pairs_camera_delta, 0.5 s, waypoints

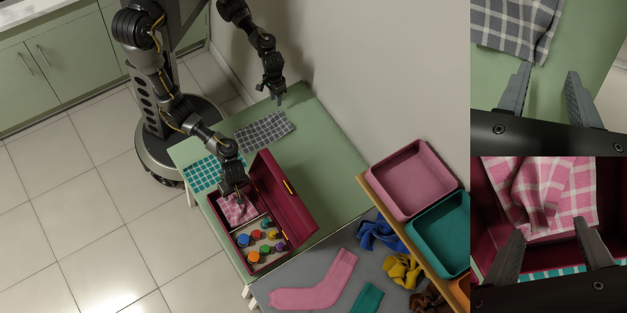R -8 145 1784, -1 44 90, -86 46 -23, 53. L 173 -240 1961, 13 63 77, -51 -62 59, 36. Base. Camera 1753, 3 -40 -91

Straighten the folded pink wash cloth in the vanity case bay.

R: position x=-15 y=-1 z=-7 grip=+9 | L: position x=+0 y=+0 z=+0 | base forward=+0 left=+0 turn_left=+0.0
